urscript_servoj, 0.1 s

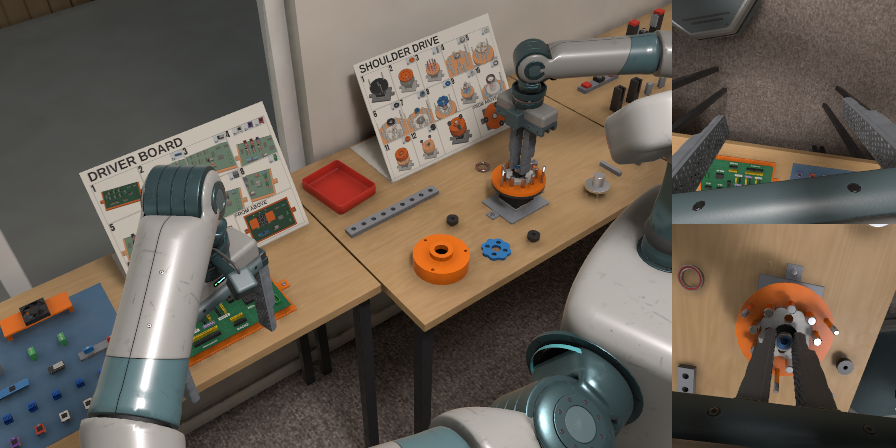R joints 100 81 -102 115 90 -88 -41, 469 -497 112, 0 0 -100, -97 25 0, 19. L joints 121 64 -88 117 117 -110 58, 447 364 358, 0 0 -100, 0 100 0, 128. Torso joints 640. Base. Camera -40 654 1046, 51 -54 -66, -77 -63 -8
servoj([1.7515, 1.4094, -1.7841, 2.0075, 1.5782, -1.5291, -0.7197]) # right
rq_move(217) # right
servoj([2.1191, 1.1228, -1.5350, 2.0413, 2.0428, -1.9215, 1.0088]) # left
rq_move(0) # left
set_torso([0.640])
set_base([0.000, 0.000, 0.0000])

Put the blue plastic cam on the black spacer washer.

servoj([1.7468, 1.4113, -1.7860, 2.0095, 1.5742, -1.5234, -0.7195]) # right
rq_move(254) # right
